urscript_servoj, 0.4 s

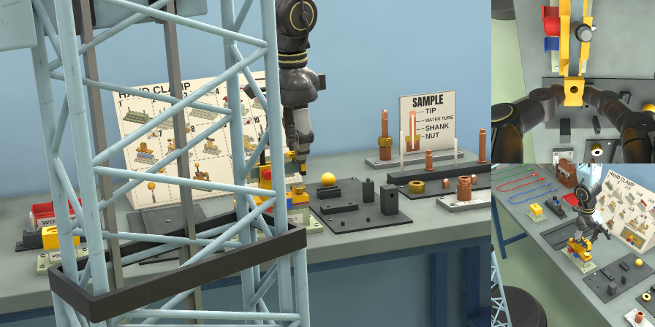R joints 74 58 3 121 22 -3 -71, 235 -480 165, 5 -4 -100, 92 -39 6, 15, tips 0 -20 175, 30 99 175, 0 18 178, -30 99 175. Torso joints 898. Camera -952 478 585, 79 -55 -28, -59 -81 -7
servoj([1.2891, 1.0107, 0.0569, 2.1199, 0.3895, -0.0484, -1.2444])
rq_move(230)
set_thumb([0.000, -0.020, 0.175])
set_index([0.030, 0.099, 0.175])
set_middle([0.000, 0.018, 0.178])
set_ring([-0.030, 0.099, 0.175])
set_torso([0.898])

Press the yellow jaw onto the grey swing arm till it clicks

servoj([1.2912, 1.0212, 0.0588, 2.1140, 0.3847, -0.0530, -1.2456])
rq_move(255)
set_thumb([0.000, 0.006, 0.162])
set_middle([0.000, -0.023, 0.154])
